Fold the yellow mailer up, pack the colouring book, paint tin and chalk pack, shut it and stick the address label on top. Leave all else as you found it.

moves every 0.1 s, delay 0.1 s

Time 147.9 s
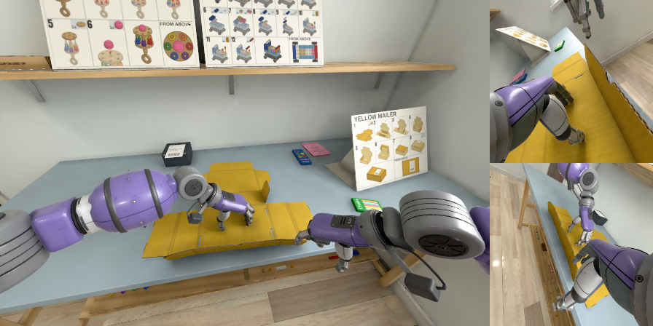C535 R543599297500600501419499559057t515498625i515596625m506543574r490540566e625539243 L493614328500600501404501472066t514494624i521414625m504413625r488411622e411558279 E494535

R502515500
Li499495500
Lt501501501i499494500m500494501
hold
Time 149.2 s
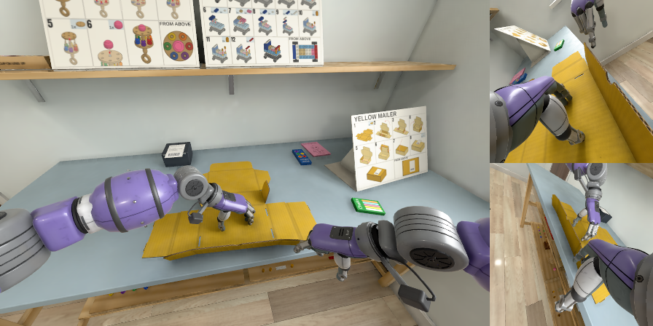C535 R545606297500600500419500558061t515495624i515599625m506543574r490540566e625541243 L493615328499600501404500472070t515495624i520408625m504413624r488411622e412557279 E494535

R505509512 Li501506500m499491502
R505507516500502500500
R503503518500504500500 Li501505501
R499501520500506500500 Lm498490503
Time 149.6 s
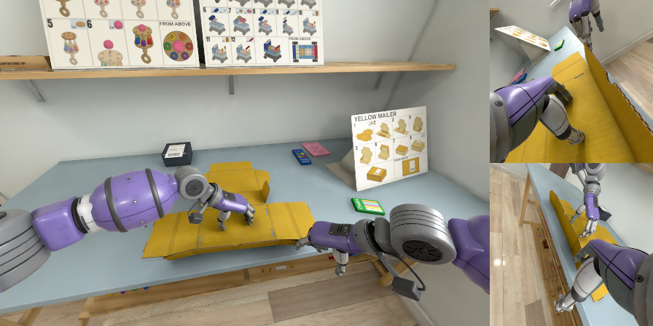C535 R546609301500600500419500559061t515495624i515599625m506543574r490540566e624544244 L493614328500600501404500472068t515495625i521410625m504413625r488411622e412557279 E494535

R495500521500509500500 Li500505501
R490500519500513499500
R485501516500516499500e488524516 Lm498489502
R483501511500517500500 Li500504500
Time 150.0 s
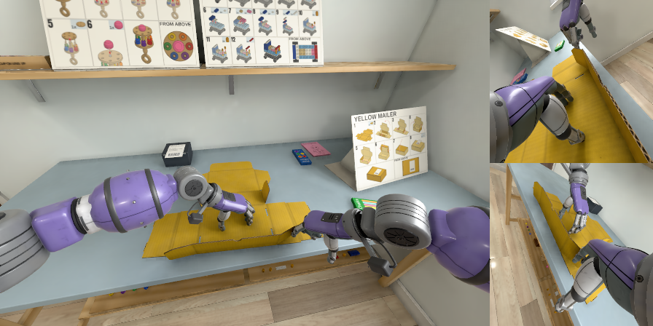C535 R544609309500600500428500570060t515495624i515598626m506543574r490540566e621552249 L493614328500600501404501472067t515495625i521412626m504414625r488411622e411558279 E494535

R483500508500516500500 Lt502501500m498488502
R483501506500516500500
R483501505500516500500t500501500i500501500 Li500502500
R483500503500516500500 Lm498487502
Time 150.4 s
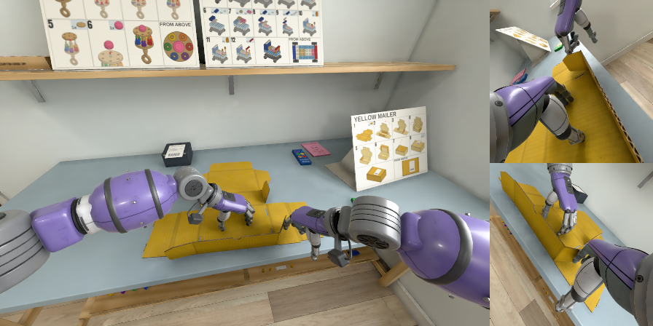C535 R537609313500600500448500585060t515495624i515597626m506543574r490540566e615563255 L493615328500600501404501472067t515495625i521413626m504413625r488411622e411558279 E494535

R483500502500516500500 Lm498487501
R483501502500516500500t500504501i501496501m500500499r500500499
R483501502500516499500t500510501i501490501m500500497r500500497 Lt502501499i500501499m498487501
R484501501500514499500t500518502i501482502 Lm498487501
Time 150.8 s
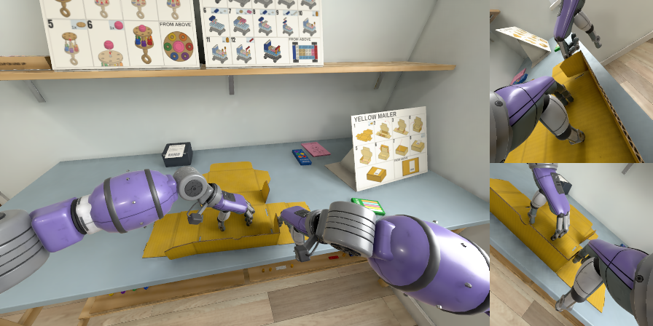C535 R530609313499600500471500596058t515497625i515596626m506543574r490540566e606574260 L493615328500600501404501472067t515494625i521413626m504413625r488411622e411558279 E494535

R486501501500512500500t501519500i501482500m500500497r500500497 Li500501500
R487502501500510500500t501521498i501480498m500500497r500500497
R487503501499510499500t501511498i501490498m500500497r500500497 Lt501501501i499499501m498487502
R490502502498507499500t499483499i499519498m500500504r500500504 Lt501501501
